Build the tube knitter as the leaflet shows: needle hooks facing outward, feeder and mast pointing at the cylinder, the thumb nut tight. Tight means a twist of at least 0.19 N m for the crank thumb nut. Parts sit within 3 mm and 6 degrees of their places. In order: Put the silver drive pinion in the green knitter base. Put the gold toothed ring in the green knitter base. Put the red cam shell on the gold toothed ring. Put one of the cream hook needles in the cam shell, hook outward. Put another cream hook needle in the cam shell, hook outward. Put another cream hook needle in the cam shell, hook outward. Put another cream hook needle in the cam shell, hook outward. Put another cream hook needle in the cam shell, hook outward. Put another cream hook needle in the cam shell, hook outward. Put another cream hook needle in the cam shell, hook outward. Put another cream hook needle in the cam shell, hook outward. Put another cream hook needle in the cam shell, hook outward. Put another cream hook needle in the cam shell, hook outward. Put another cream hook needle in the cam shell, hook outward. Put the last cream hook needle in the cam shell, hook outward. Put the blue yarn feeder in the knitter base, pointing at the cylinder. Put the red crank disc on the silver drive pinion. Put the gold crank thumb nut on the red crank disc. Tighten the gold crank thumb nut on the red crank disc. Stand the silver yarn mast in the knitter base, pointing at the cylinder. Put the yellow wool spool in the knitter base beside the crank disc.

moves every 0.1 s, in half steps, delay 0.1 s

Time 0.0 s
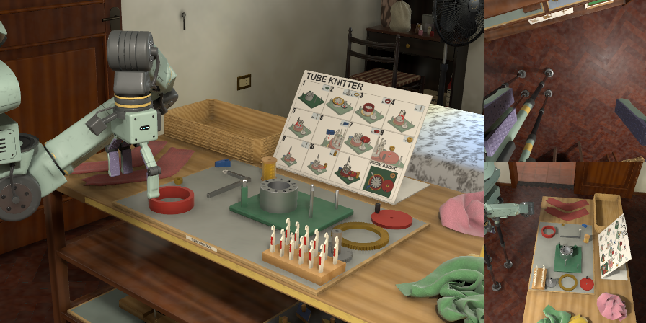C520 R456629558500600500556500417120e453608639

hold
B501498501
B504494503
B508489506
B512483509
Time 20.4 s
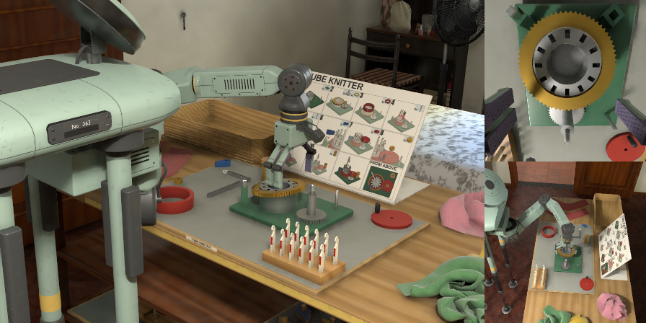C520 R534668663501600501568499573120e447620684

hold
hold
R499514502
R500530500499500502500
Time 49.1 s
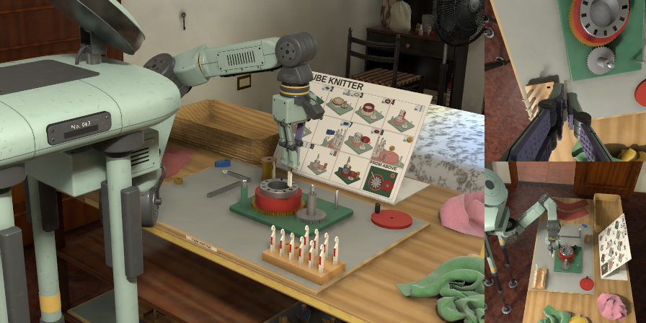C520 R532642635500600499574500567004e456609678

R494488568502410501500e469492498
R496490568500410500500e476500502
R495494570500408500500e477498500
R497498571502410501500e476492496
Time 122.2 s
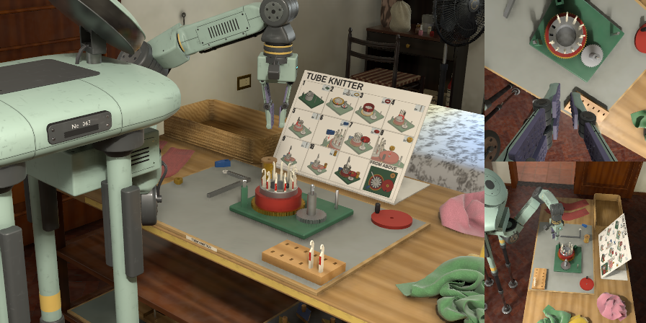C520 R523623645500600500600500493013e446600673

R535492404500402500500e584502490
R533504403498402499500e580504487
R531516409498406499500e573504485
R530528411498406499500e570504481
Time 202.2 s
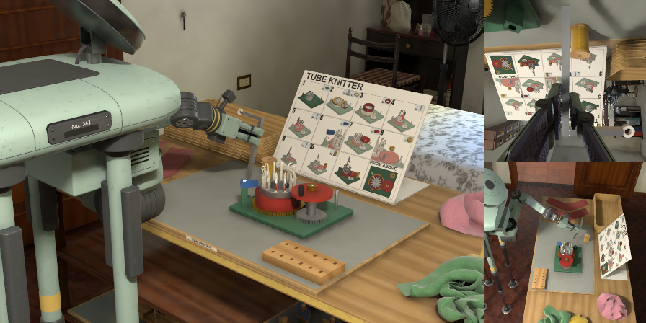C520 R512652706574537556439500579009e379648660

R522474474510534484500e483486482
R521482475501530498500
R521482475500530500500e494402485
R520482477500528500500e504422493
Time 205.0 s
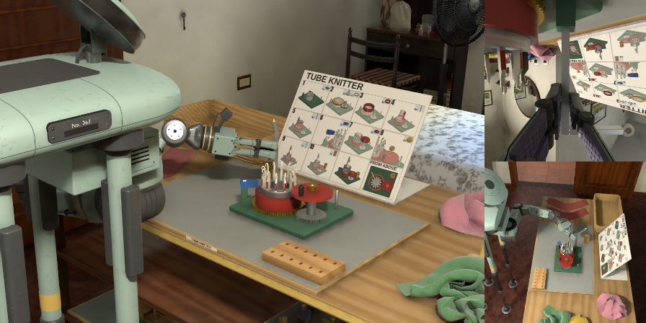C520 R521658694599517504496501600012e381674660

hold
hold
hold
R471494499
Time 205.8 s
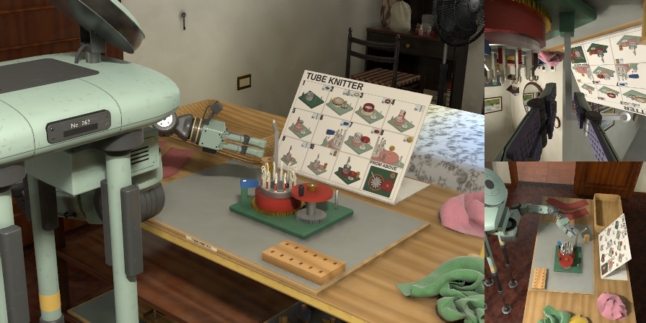C520 R513655694596528493508500600024e379675658

R498454495517568556500
R499456496524568555500
R505456498529566550500
R510458501535566546500
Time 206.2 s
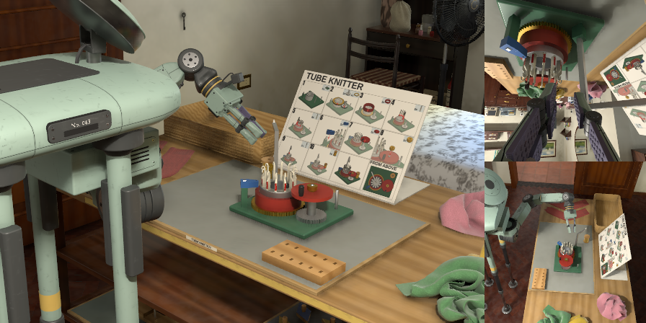C520 R512646693564565459554500584024e399649678

R515462505541566541500
R523466508548568538500
R531474508552568533500
R537486510553564524500e599430487
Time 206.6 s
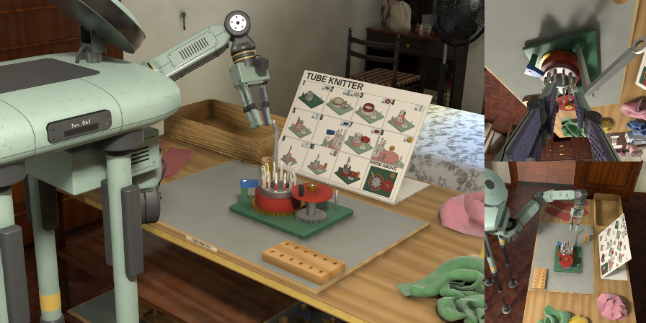C520 R516638694521590463588499548024e427626684

R540496514553562518500
R538506513547550512500
R531514508533536507500
R517512506518520502500
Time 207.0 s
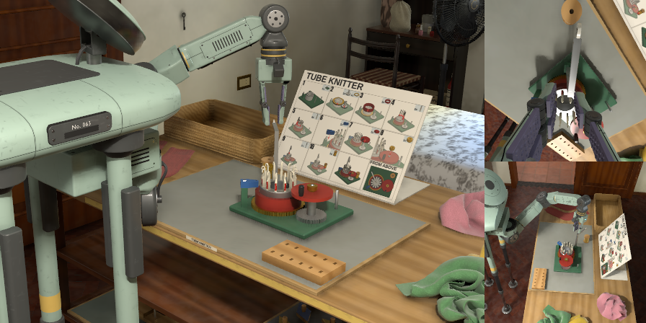C520 R524638697501600492600500510024e443616682

hold
R502500501
hold
hold
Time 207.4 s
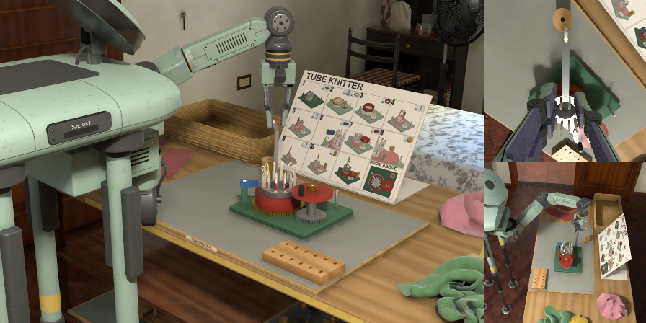C520 R525639697500600497600500504024e445615682

hold
R499502497502500501500
R500506494
R500510494503500499500
R501512498
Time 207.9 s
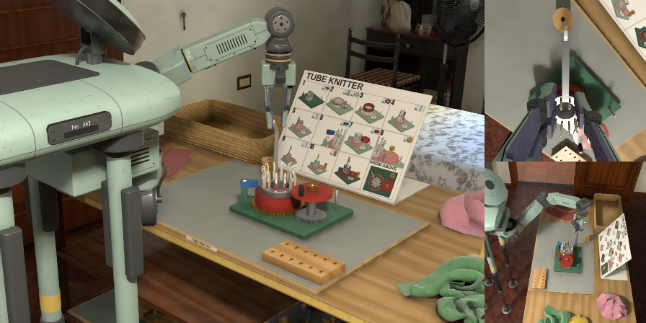C520 R525640697500600498600500504024e444615682

R500522500
R500532500
R500532500
R500522500
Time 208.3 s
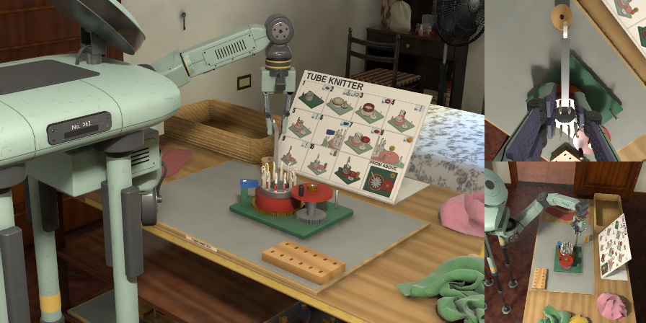C520 R525644696501600498600500504024e443618683

R500512500
hold
hold
R500498500500500500477
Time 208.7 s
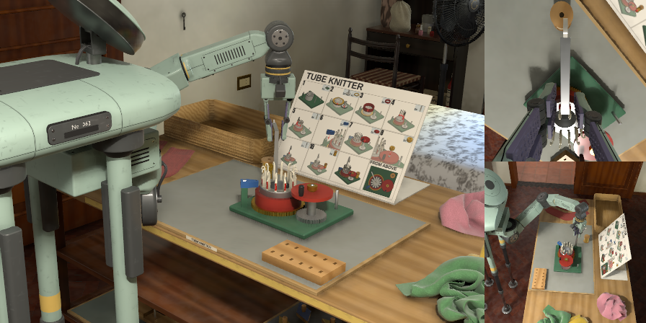C520 R525648696501600498600499504024e442619683

hold
hold
hold
hold
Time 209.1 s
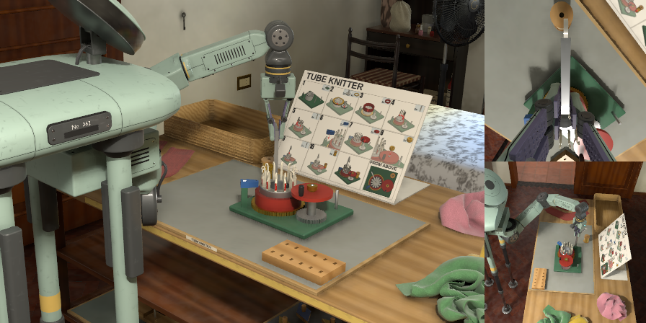C520 R525647696501600498600499504010e442619683

hold
hold
hold
hold
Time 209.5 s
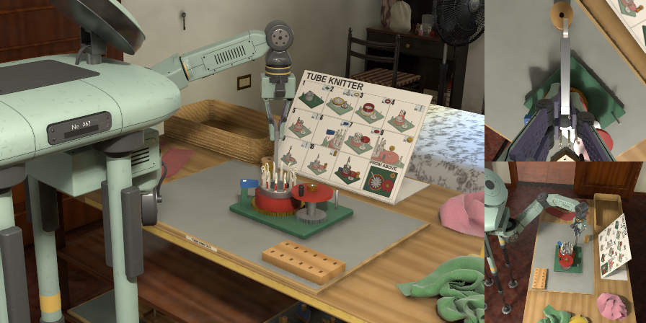C520 R525647696501600498600499504009e442619683

hold
R501486498502500501500
R499468497
R499452497504500501500
R500446500
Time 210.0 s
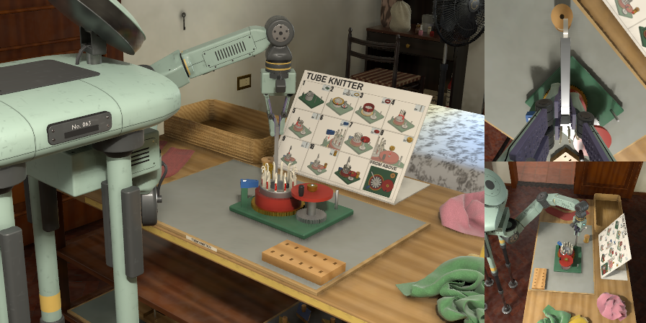C520 R525643696500600499600500504009e443617683

R500466500
R500488500500494500500
R498500499500464500500
R496500499500432500500
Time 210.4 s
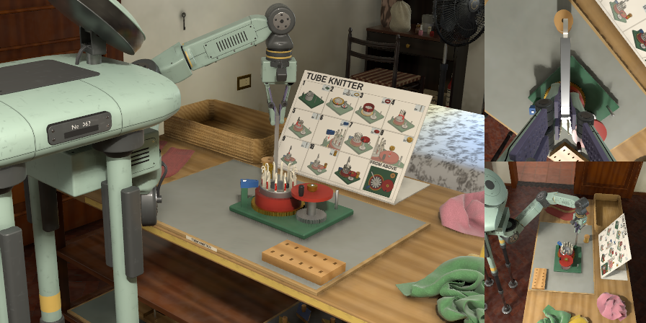C520 R525637696500600500600500509009e445614681

R494500498500414500500
R492500497500406500500
R495502496500402500500
R496502494500404500500e489490494
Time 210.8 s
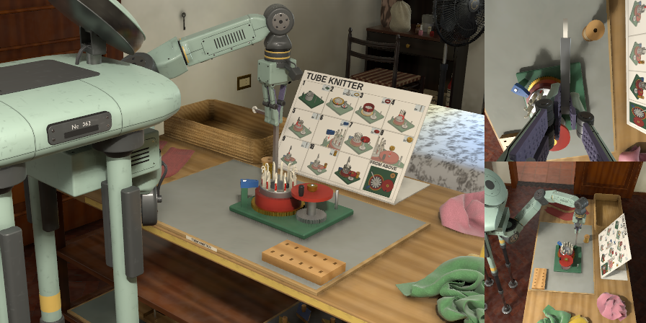C520 R524637695500600500574500567009e442609678

R498502495501404498500
R498500495501404498500e495502502
R498500493500404500500
R500502494498402499500e501506504
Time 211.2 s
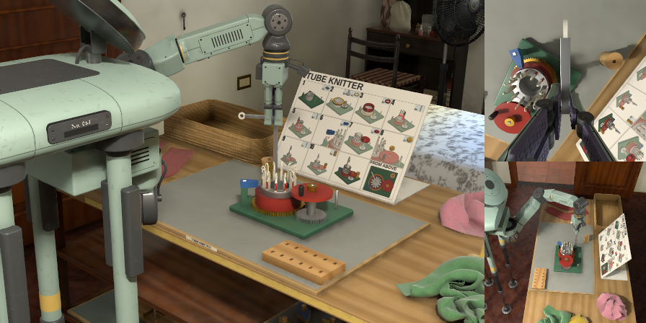C520 R524637694500600500512500599009e440607677

R500500494500402500500e500502500
R502500494500404500500e503506503
R504500493500404500500e503498499
R506502496500404500500e505504504
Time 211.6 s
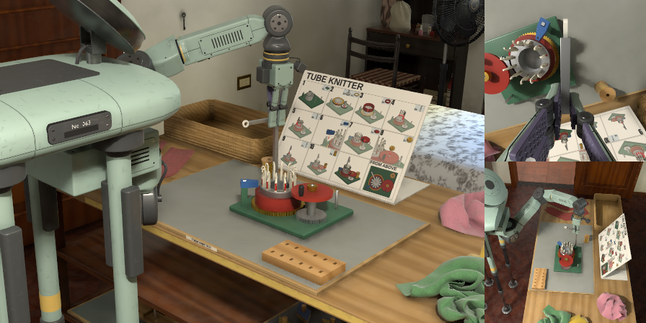C520 R524638693500600500444500583009e440608678

R506502496500402500500
R506502496500406500500e504498499
R505500498500410500500e506502502
R506500500500420500500
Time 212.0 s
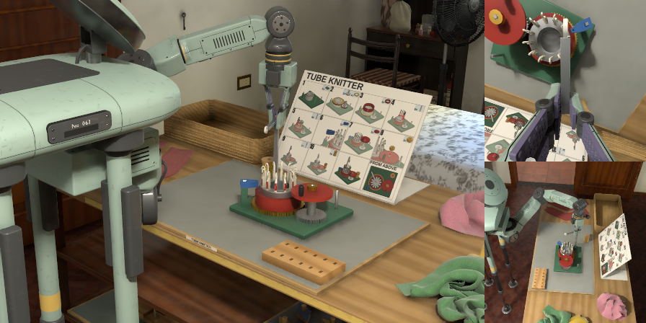C520 R525638692500600500403500526009e441607677

R504500501500450500500
R501500498500482500500
R498500499
hold
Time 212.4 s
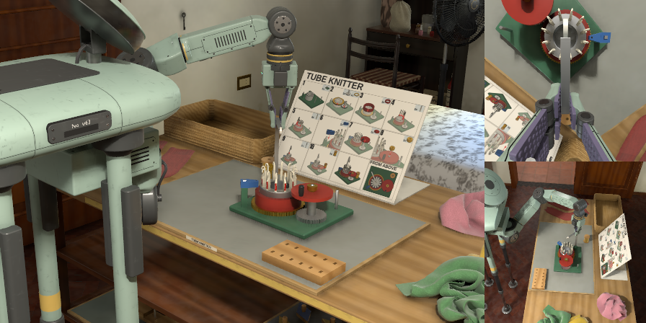C520 R526638692500600500400500496009e441606677

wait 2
R502502501
R501506503
R501508503
R499510502
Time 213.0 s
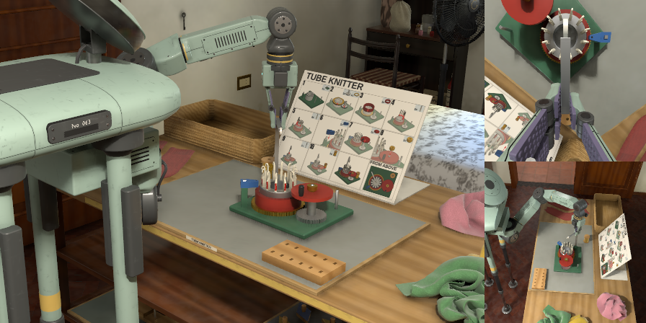C520 R526639692500600500400500496009e441606677

R500510500
R500508500
R500506500
hold
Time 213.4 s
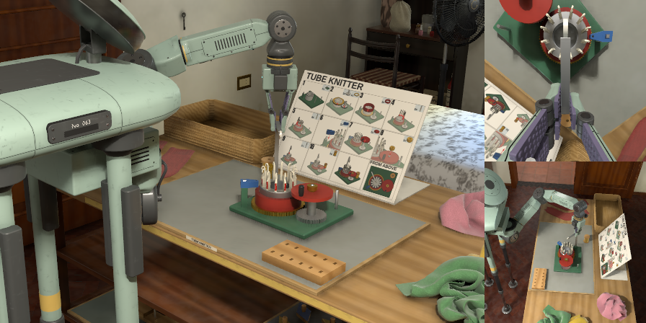C520 R526641692500600500400500496009e441607677

hold
hold
R500514500
R500530500
